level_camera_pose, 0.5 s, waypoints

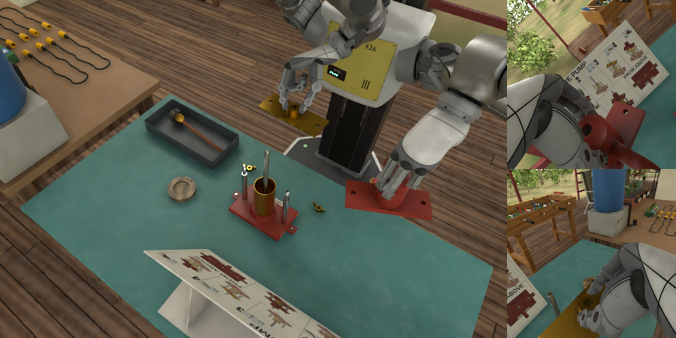R 99 549 609, -18 79 -58, -95 0 30, 10, tips 16 32 134, 16 70 135, 7 49 68, -11 47 60. L 266 522 383, -1 100 0, 72 0 69, 43, tips 14 -21 134, 24 -80 136, 6 -80 136, -11 -47 60. Base. Camera 878, 1 79 61, 100 -1 0
R525637402482579442405500530010t500500500i500500500m500500500r500500500 L567630346499600500572500569043t500500500i500500500m500500500r500500500 B500500500

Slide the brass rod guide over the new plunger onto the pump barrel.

R510639382483579441404500528000t502534486i507467485r500499500 L567630346500600500572500569028t505464488i498520495m501516495r500501500
